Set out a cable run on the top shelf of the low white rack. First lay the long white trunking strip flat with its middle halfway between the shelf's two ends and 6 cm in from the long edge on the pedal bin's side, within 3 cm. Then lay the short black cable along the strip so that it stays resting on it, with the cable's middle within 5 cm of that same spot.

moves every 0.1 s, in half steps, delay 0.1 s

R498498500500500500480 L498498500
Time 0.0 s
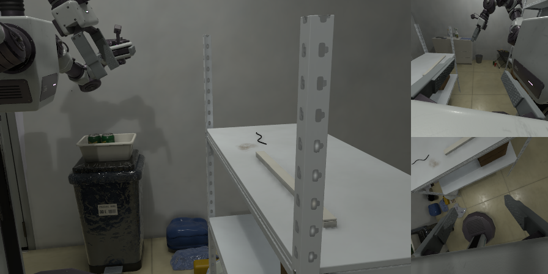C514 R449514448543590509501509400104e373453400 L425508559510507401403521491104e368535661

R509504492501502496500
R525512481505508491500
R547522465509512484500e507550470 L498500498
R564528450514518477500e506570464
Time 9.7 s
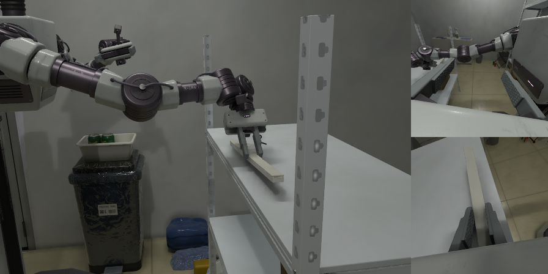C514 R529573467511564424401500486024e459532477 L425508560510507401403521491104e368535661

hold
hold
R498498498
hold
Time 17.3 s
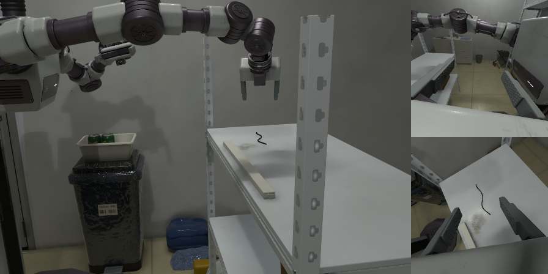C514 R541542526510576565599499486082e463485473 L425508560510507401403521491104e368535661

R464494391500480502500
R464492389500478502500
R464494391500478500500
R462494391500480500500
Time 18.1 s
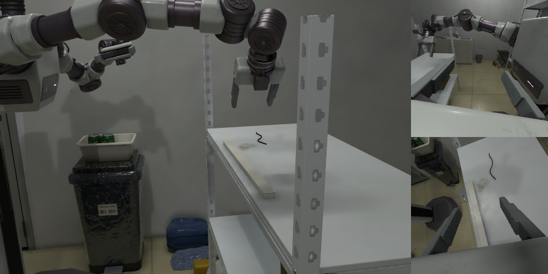C514 R529540486493575565599500511082e459482450 L425508559510507401403521491104e368535661

R484496454500494500500
R487496474
hold
hold
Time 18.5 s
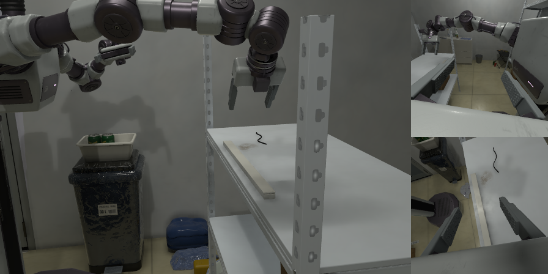C514 R527540478491575565599500514082e458483447 L425508559510507401403521491104e368535661

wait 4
R496498501
hold
hold
hold
R496502501 L498504500
R496514501e506524511 L498516500e502516500
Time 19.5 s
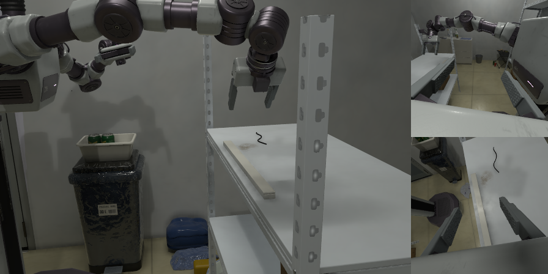C514 R527540478491575565599500514082e458483446 L425508559510507401403521491104e368535661

R496532501e506540511 L496532501e504534499
R496548501e506554509 L496548501e502548500
R496556499e505558505 L498554498e500552498
R496554499e503556506 L498552498e500548498
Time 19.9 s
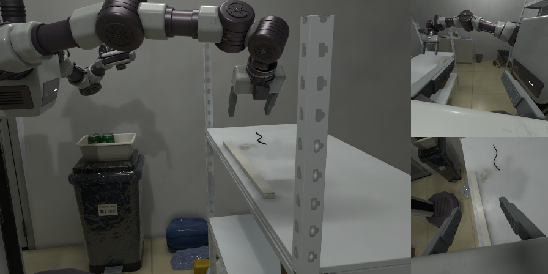C514 R527546478491575565599500514082e458489447 L425514559510507401403521491104e368540661

R496544499e503552504 L498544498e504544499
R496540501e503550506 L496542501e504544499
R496540501e503550506 L498542500e504546499
R496540501e503550506 L498540500e504544499
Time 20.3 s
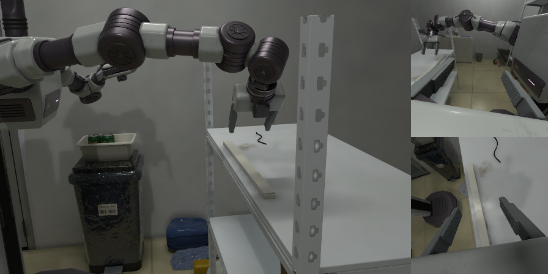C514 R527556478491575565599500514082e458498447 L425524559510507401403521491104e367549661

R496540499e503550506 L498542498e504544499
R496536499e503548506 L498536498e506542501
R496522501e503538508 L496524499e508534501
Re501522508
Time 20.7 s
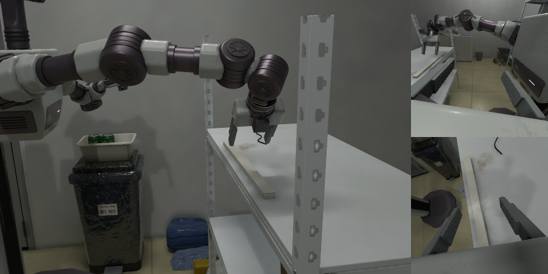C514 R527564478491575565599500514082e458506447 L425532559510507401403521491104e367558660

hold
L498498500
R496500499
hold
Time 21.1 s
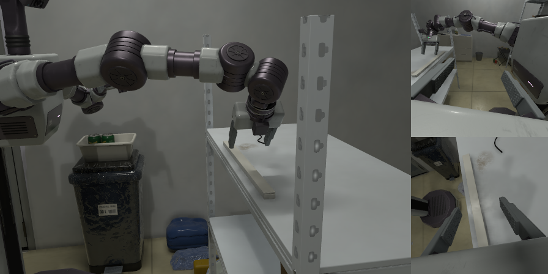C514 R527565478491575565599500514082e458508447 L424533559510507401403521491104e368560661

R498502500
R498518502
R499536508498498500500
R497548509
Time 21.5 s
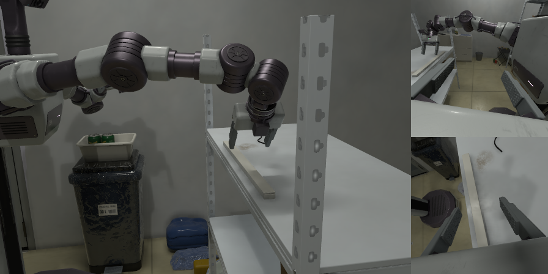C514 R527566478491575565599500514082e458509448 L425533559510507401403521491104e368560661

R497546509
R497536505
R496524503500500498485
R496514503
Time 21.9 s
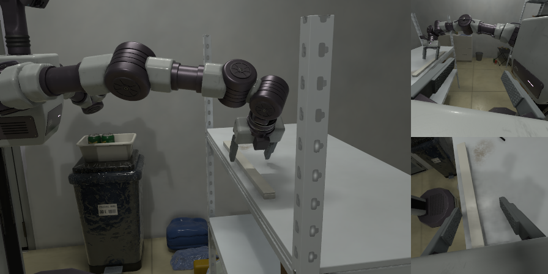C514 R527575480490576564599501515082e460514449 L425533559510507401403521491104e368560661

R495508505500500500472
R495504505
R497504505500502500473
R496502503
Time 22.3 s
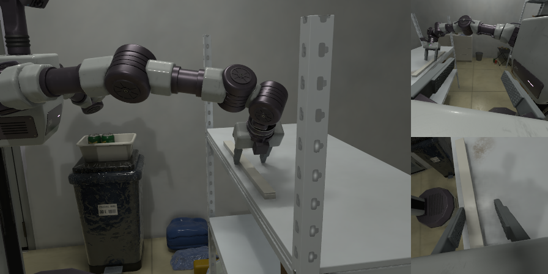C514 R527577481490576564599500515056e460515449 L425533559510507401403521491104e368560661

R496502503
R494502503
hold
hold
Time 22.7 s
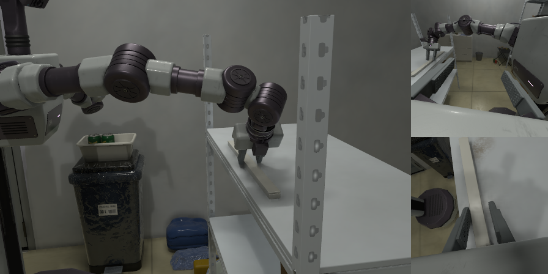C514 R527578481490576564599500515037e460515448 L425533559510507401403521491104e368560661

R498498498500500500483
hold
R496498501
hold
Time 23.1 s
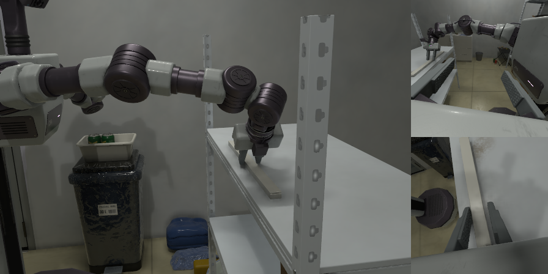C514 R527578481490576564599500515029e460515448 L425533559510507401403521491104e368560661

hold
hold
R498498498500500498525
hold
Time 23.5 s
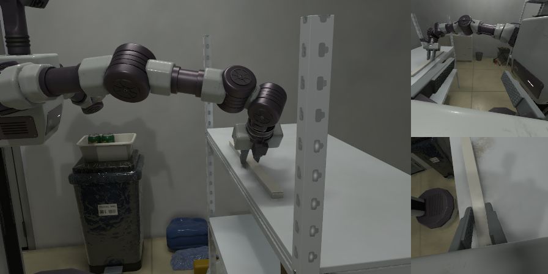C514 R527578481490576564599500515025e460514448 L425533559510507401403521491104e368560661

hold
hold
hold
hold
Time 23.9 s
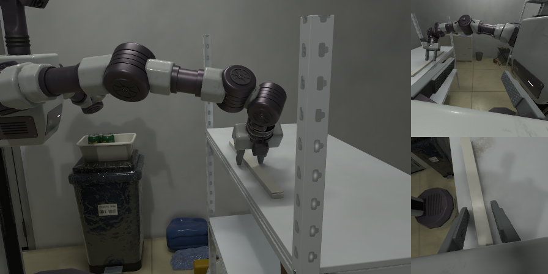C514 R527578481491576564599500515050e459514448 L425533559510507401403521491104e368560661

R496498501
R496490501
R496480501
R496466501
R496458501
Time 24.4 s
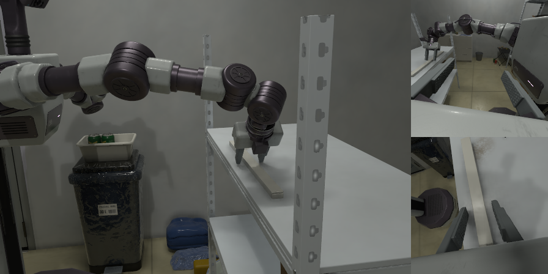C514 R527577481491576564599500515050e459513448 L425533559510507401403521491104e368560661

R496454501
R496458501
R496468501
R496484499
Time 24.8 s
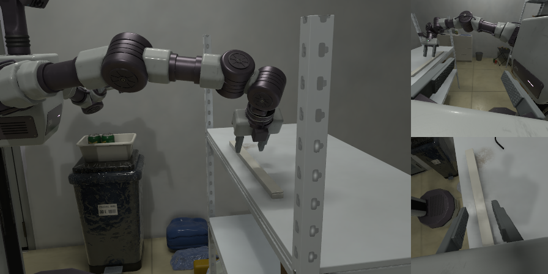C514 R527569481491576564599500515050e458508448 L425533559510507401403521491104e368560661

R496494499
hold
hold
hold
R502496522502502500518
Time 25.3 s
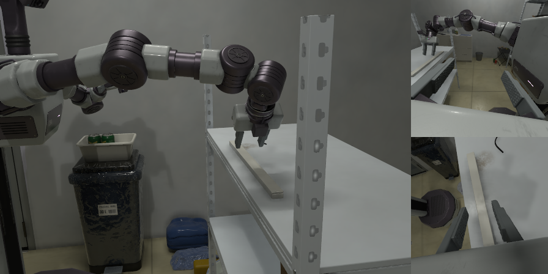C514 R527567481491576564599500515050e458507448 L425533559510507401403521491104e368560661

R510494545502506500500
R517494572500510500500
R522492588500514500500
R526492601500518500500
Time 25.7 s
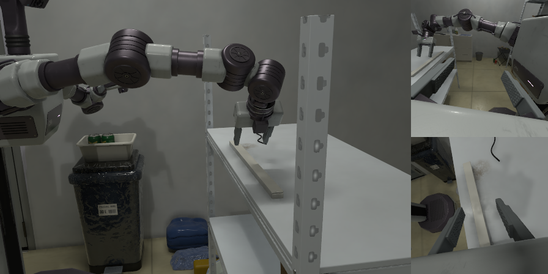C514 R530566491493576565599500510068e459507451 L425533559510507401403521491104e368560661

R526494603500520500500
R529498607502522500500
R529502607502522500500
R528504603502522500500
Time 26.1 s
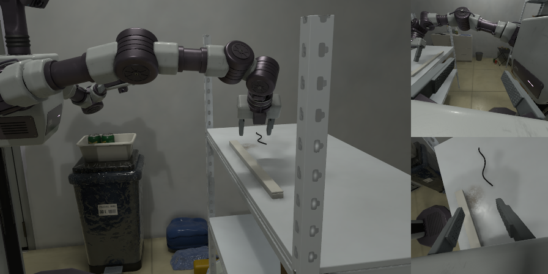C514 R536565512502575566600500497068e461506460 L425533559510507401403521491104e368560661

R525506595500518500500
R522506577500514498500
R517506564500512498500
R512504547
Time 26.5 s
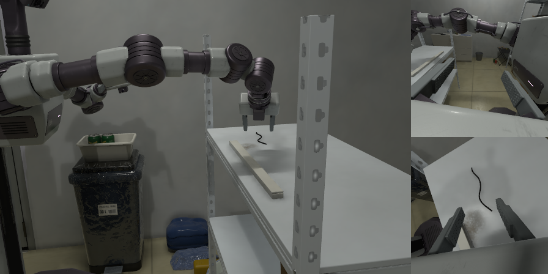C514 R541567530509576565599501485068e463509473 L425533560510507401403521491104e368560661

R506502535502506500500
R502502520
hold
R498498498
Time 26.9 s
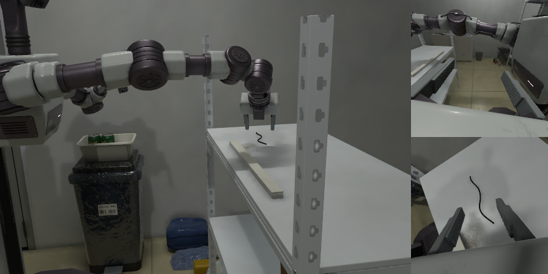C514 R543568536511575565598501482068e463512480 L425533560510507401403521491104e368560661

hold
L498498498
R496498499
hold
R494506501500500500460
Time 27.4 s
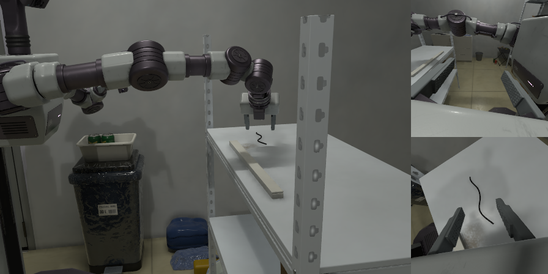C514 R543568536511575565598501482068e463513480 L425533560510507401403521491104e368560661

R493520507500502498460
R492536514500502498460
R493544516500500498463
R494544513
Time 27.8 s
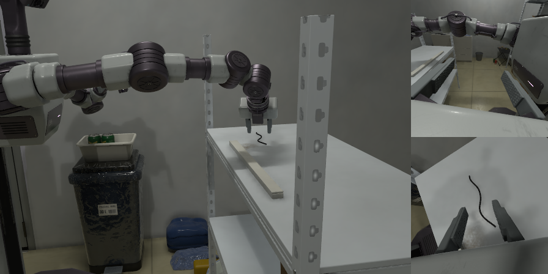C514 R542573538513575565598500481047e463514480 L425533560510507401403521491104e368560661

R496534511500500500500
R495524505
R496516501
R496510499
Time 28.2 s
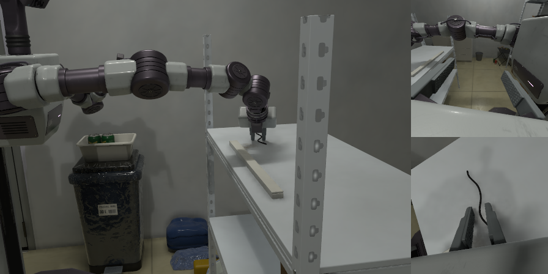C514 R542579541512575564598500481023e464518482 L425533560510507401403521491104e368560661

hold
hold
R496508499498500500477
hold
hold
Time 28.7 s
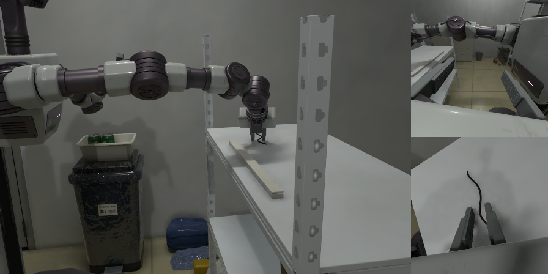C514 R542579541513575565598500481023e464519482 L424533560510507401403521491104e368560661

hold
R499506496
hold
hold
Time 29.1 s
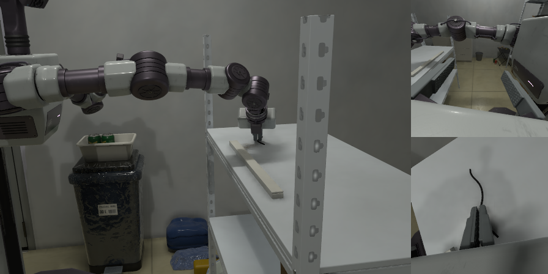C514 R542580541512576564598500482003e464519482 L425533560510507401403521491104e368560661

hold
R499502496
R499492496
R499478496
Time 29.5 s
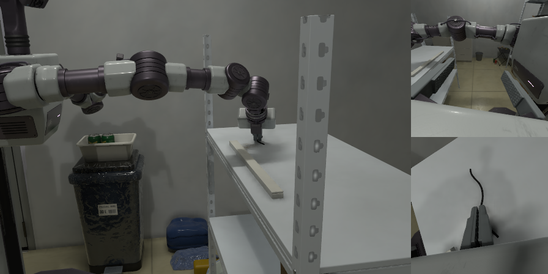C514 R542580541512576564598500482002e464519482 L424533560510507401403521491104e368560661

R497458496
R493446497
R493444495e495476507
R493454493e497484509
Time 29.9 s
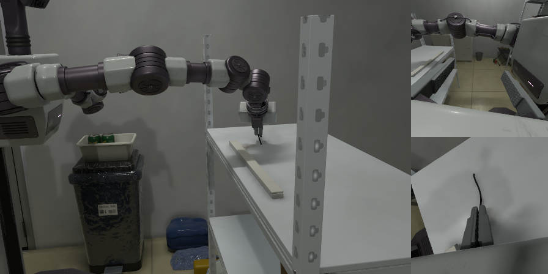C514 R542574541513576564598499481002e464515482 L425533560510507401403521491104e368560661

R494462491e497486505
R494468491e498488502
R495478493e498494502
Re501502504
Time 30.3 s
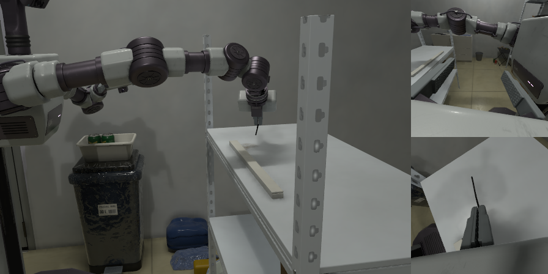C514 R542566540513576564598500481002e463510481 L425533560510507401403521491104e368560661

R495498497
hold
hold
hold
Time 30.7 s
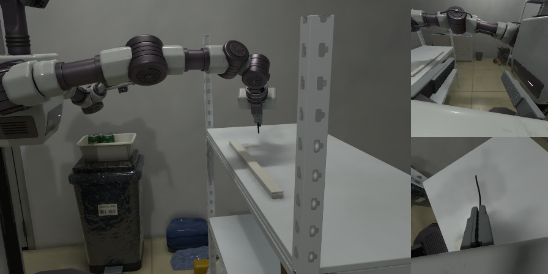C514 R542565539512576564598500481002e463509481 L425533560510507401403521491104e368560661

hold
R495498495
hold
hold
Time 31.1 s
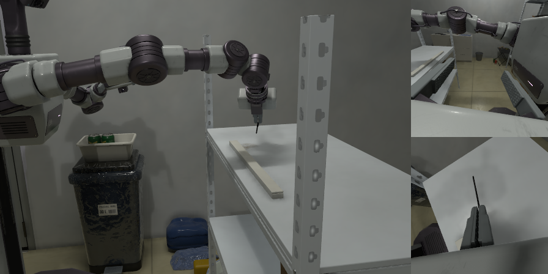C514 R542565539512576564598500481002e463509481 L425533560510507401403521491104e368560661

hold
hold
hold
hold
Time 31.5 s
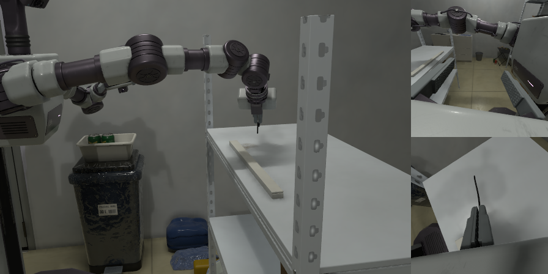C514 R542565539512576564598500481002e463509480 L425533560510507401403521491104e368560661

hold
hold
hold
hold
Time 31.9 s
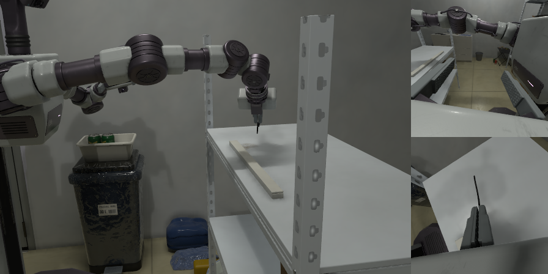C514 R542565539512576564598500481002e463509480 L425533560510507401403521491104e368560661

R490496479502498500500
R481494461502496500500
R472490434504490499500
R463488419504486499500
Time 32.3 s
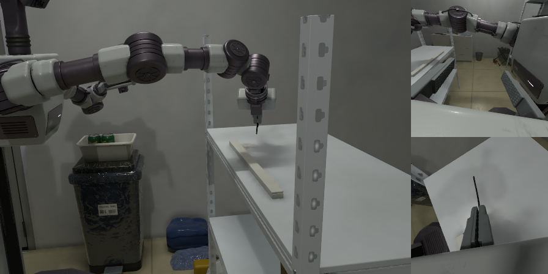C514 R541564536512575565598499482002e463507475 L425533560510507401403521491104e368560661

R460488403504480501500
R461490397504478501500
R465494393506476501500
R468496388506476501500
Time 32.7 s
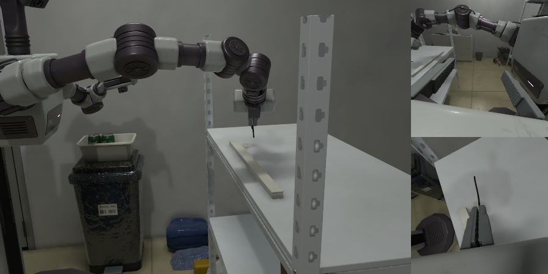C514 R534562519504574568600500494002e460503460 L425533559510507401403521491104e368560661

R470498388504478501500
R472500387504480501500
R476512399502486500500
R482524408502490500500
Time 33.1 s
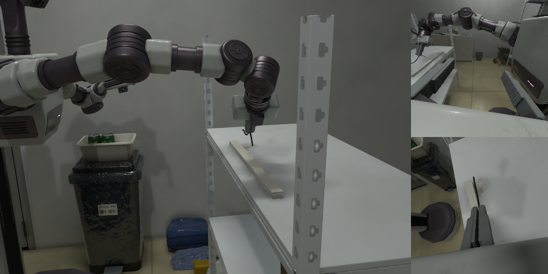C514 R529562497494571570600500508002e458505450 L425533559510507401403521491104e368560661

R489530429
R495532448
R499528470
R498524480
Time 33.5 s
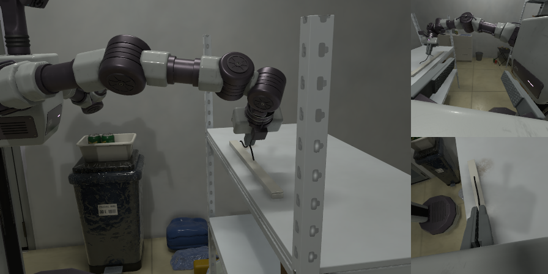C514 R527567482491570571599500513002e458511445 L425533559510507401403521491104e368560661

R498518490498500500500
R497514496496500499500
R498508500496500499500
R496502501
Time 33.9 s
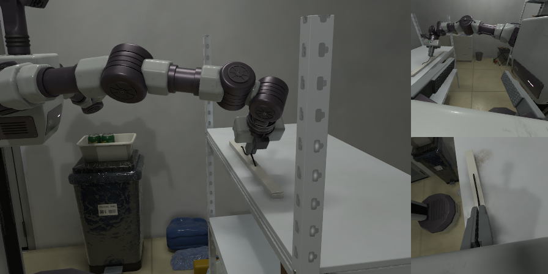C514 R527572479491571570599500513002e459514445 L425533559510507401403521491104e368560661

hold
hold
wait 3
R496498503
hold
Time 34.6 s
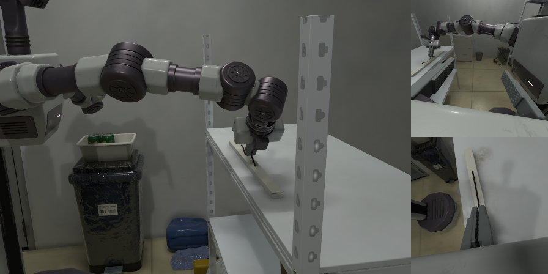C514 R527572480491572569599500513002e458514445 L425533559510507401403521491104e368560661

hold
hold
R504500499498498500500e514528534
R510500500496498501500e521542547
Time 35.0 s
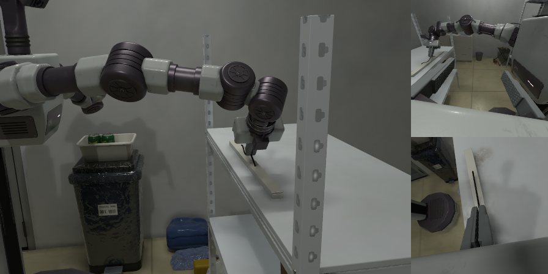C514 R527572480491572569599500513002e458514445 L425533559510507401403521491104e368560661

R511506502494498501500e519548549
R504510501494498499500e515536538
R498514500494498499500e505522519
R494512501496498499500e503510506
